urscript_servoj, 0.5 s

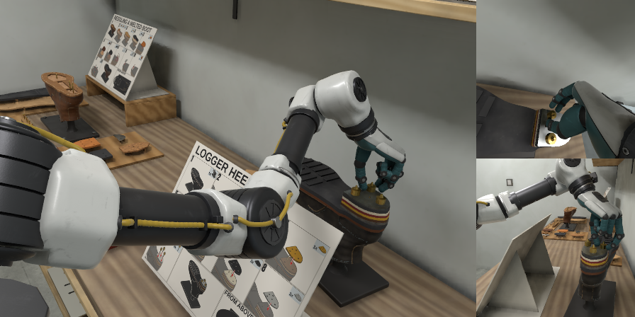R joints 48 37 61 -4 -90 52, 514 -633 238, 1 1 -100, 24 -97 -1, 21, tips 15 29 125, 24 65 126, 6 65 125, -10 41 62, -22 40 56. Torso joints 405. Base. Camera -267 -396 658, 90 4 -44, 7 -100 4
servoj([0.8326, 0.6450, 1.0606, -0.0674, -1.5652, 0.9026])
rq_move(200)
set_thumb([0.015, 0.029, 0.125])
set_index([0.024, 0.065, 0.126])
set_middle([0.006, 0.065, 0.125])
set_ring([-0.010, 0.041, 0.062])
set_little([-0.022, 0.040, 0.056])
set_torso([0.405])
set_base([0.000, 0.000, 0.0000])

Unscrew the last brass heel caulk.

servoj([1.0015, 0.5545, 0.7916, -0.3154, -1.6281, 1.1926])
set_thumb([0.015, 0.029, 0.124])
set_middle([0.006, 0.064, 0.125])
set_ring([-0.010, 0.040, 0.065])
set_little([-0.022, 0.040, 0.059])
set_base([0.000, 0.000, 0.0001])
